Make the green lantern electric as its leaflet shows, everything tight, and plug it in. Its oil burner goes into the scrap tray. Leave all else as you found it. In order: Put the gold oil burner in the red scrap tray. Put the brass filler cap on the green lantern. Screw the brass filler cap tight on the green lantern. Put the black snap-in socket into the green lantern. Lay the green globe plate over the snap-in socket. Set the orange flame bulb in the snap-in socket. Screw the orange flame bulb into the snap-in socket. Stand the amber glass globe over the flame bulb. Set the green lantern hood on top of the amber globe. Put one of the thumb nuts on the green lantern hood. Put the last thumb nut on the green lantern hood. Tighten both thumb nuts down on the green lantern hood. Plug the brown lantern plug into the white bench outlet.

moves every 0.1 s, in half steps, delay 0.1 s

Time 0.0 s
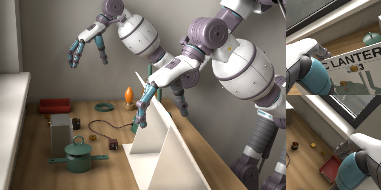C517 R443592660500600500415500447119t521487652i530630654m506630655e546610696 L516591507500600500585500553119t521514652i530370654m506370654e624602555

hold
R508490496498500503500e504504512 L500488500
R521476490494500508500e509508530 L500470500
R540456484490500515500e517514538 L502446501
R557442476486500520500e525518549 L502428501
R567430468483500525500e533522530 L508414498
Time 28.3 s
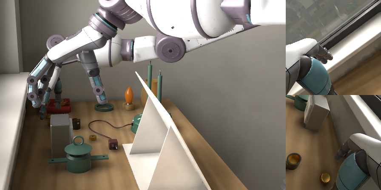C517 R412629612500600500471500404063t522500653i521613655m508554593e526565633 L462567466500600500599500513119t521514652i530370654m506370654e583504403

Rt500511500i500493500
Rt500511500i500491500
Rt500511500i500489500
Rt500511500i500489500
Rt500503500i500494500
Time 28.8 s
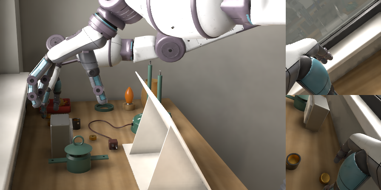C517 R412629612500600500471500404040t522517653i521600654m508554593e525564633 L462567466500600500599500513119t521514652i530370654m506370654e583504403

R502508501t500505500i501493500m500500499
R502516501t500498500i500499500m501500500
R502526501t500502500i500497500m500500501
R500528500t500502500i500497500m500500501
R501532498t501513498i502487498m500500497
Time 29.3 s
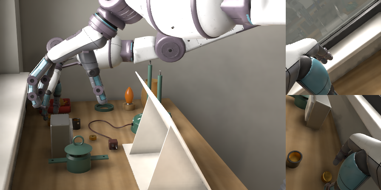C517 R412633612500600500471500404033t521521653i522593655m509554593e525564632 L462567466500600500599500513119t521514652i530370654m506370654e583504403

R503530499t500501500i500499500m500500499
R503526499t500500501i500501500m500500501
R501522498t499496501i499506501
R501516496
R499508494
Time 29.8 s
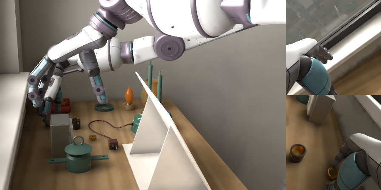C517 R413639613500600500471500404028t521524653i522591654m509554593e524562631 L462567467500600500599500513119t521514652i530370654m506370654e583504403

hold
hold
hold
R502502494
R505502493
hold
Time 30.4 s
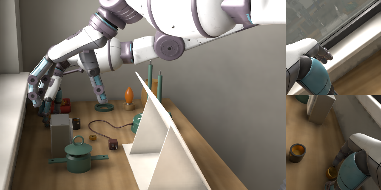C517 R413639613499600500471500404029t521524653i522592655m509554593e524562631 L462567466499600500599501513119t521514652i530370654m506370654e583504403

hold
hold
R498502499500500500500 L498502499
hold
L498498496
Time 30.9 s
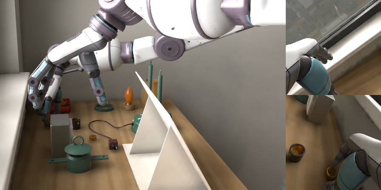C517 R412638613499600500471500404029t521524653i522592655m509554593e524563631 L462568466500600500599500513119t521514652i530370654m506370654e583504403

hold
hold
R498500499500500500500
R496494502
R495488504
R495482504
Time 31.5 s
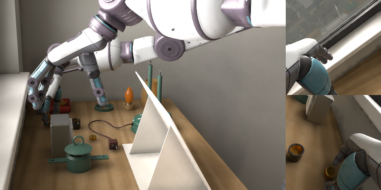C517 R412637613499600500471500404029t521524653i522592655m509554593e524563632 L462568466500600500599500513119t521514652i530370654m506370654e583505403

R495486504
hold
hold
hold
R500500500
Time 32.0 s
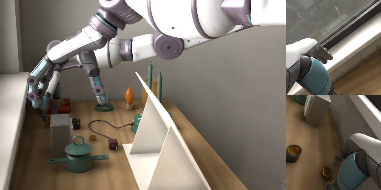C517 R411634614498600500471500404029t521524653i522592655m509554593e524561632 L462567466499600500599501513119t521514652i530370654m506370654e583504403

hold
Re499496512
hold
Re501494520
Re501490520
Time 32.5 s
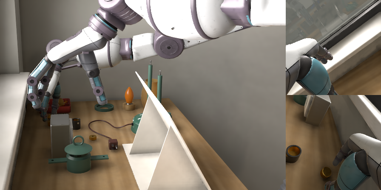C517 R411634614499600500471500404029t521524653i522592655m509554593e524561633 L462567466499600500599501513119t521514652i530370654m506370654e583504403

hold
Re499490516
hold
Re498486518
hold
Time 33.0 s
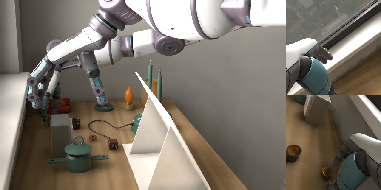C517 R411634614499600500471500404029t521524653i522592655m509554593e524558638 L462567466499600500599501513119t521514652i530370654m506370654e583504403

R501502503e499484516
Re498488511
hold
hold
hold
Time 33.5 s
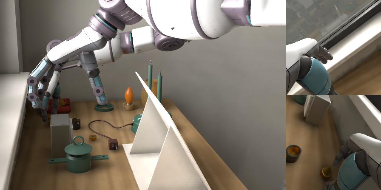C517 R411634614499600500471500404029t521524653i522592655m509554593e523555640 L462567466499600500599501513119t521514652i530370654m506370654e583504403

hold
R505502496
R508504491
R511510491499500497500
R508512491
R505516493499500497500
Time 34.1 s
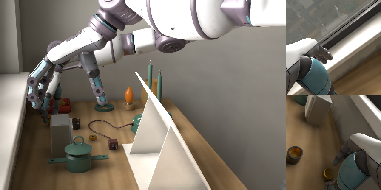C517 R412635613499600500471500404029t521524653i522592655m509554593e524558642 L462567466500600500599500513119t521514652i530370654m506370654e583504403

R503520495
R502518497 L500502500
R503514499
R502510501
R500508500
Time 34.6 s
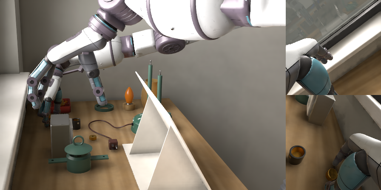C517 R413639612500600500471500404029t521524653i522592655m509554593e524558640 L462568466500600500599500513119t521514652i530370654m506370654e583504403

hold
hold
R500502500
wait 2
Rt500505500i500497500
Rt500509500i500493500
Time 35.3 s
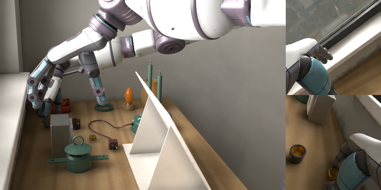C517 R413640612500600500471500404029t521524653i522591655m509554593e524558639 L462567466500600500599500513119t521514652i530370654m506370654e583504403

Rt500511500i501490500
Rt500511500i501488500
Rt500510500i501488500
Rt500502499i500496499m500500499
Rt501507497i502491497m500500496
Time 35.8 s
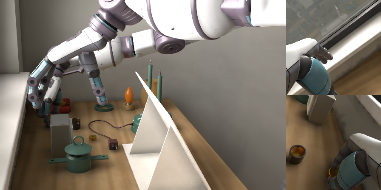C517 R413639612500600500471500404012t521536654i523582656m509554593e524558639 L462567466499600500599501513119t521514652i530370654m506370654e583504403

Rt501514495i502486495
Ri502486496m500500496
Rt502515496i502485496m500500496
Rm500500496
Rm500500496
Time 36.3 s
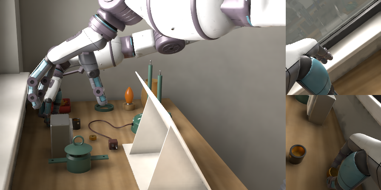C517 R413640612500600500471500404010t521537653i523580654m509555588e524558639 L462568466500600500599500513119t521514652i530370654m506370654e583504403

Rm500500496
R500500500
R500494500m500500496
R502484501t502512497i502488497
R503462502t501507498i501493498m500501497
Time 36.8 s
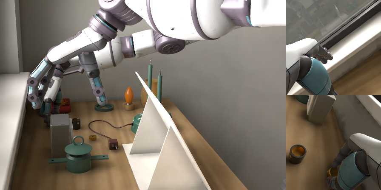C517 R413639612500600500471500404010t521537653i523580654m509555582e524558639 L462568466500600500599500513119t521514652i530370654m506370654e583504403

R509442504t501506499i501494499m500501498
R520420506
R533406508t501507499e536498590
R542396509t501509498i501491498
R547394510t501510497i501489497
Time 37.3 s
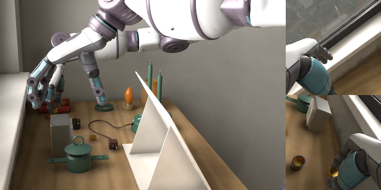C517 R417623613500600501471501404012t522536653i523581655m509556579e530559655 L462568466500600500599500513119t521514652i530370654m506370654e583504403

R548394511t501512497i502488497
R547394510t501513497i502486496
R547394510t501515496i502485495e523470559
R543392512
R540400513i502485496
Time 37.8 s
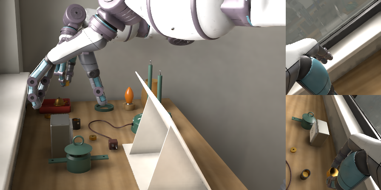C517 R428597615499600501471501404011t522537653i523580654m509556579e538555673 L462568466500600500599500513119t521514652i530370654m506370654e583504403

R535414509t502515496i502486496
R527436506498498499500
R518456502
R509476501
Rt501510498i501490498
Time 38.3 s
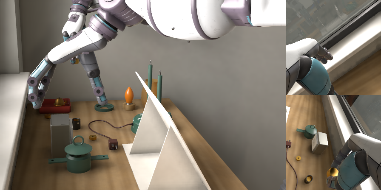C517 R437577617499600500471500404010t521537653i523580654m509556579e542549682 L462568466500600500599500513119t521514652i530370654m506370654e583504403

Rt501505499i501495499
hold
hold
hold
Re498526482
